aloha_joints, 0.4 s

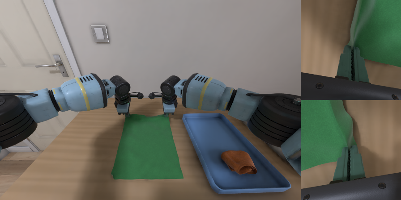R joints 131 13 -98 63 87 -77 -40, 693 -88 798, 24 0 -97, 97 1 24, 2. L joints 132 20 -98 68 87 -77 -40, 691 131 799, 24 0 -97, -97 -1 -24, 2. Torso joints 254. Base. Head 0 32. Camera 249 0 1175, 85 0 -53, 0 -100 0
[2.303, 0.345, -1.716, 1.184, 1.516, -1.341, -0.706, 0.02, 2.294, 0.235, -1.708, 1.103, 1.512, -1.349, -0.699, 0.02, 0.254, 0.000, 0.000, 0.000, 0.000, 0.559]

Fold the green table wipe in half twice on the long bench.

[2.279, 0.359, -1.719, 1.225, 1.512, -1.344, -0.679, 0.01, 2.267, 0.253, -1.709, 1.145, 1.508, -1.345, -0.673, 0.01, 0.254, 0.000, 0.000, 0.000, 0.000, 0.559]
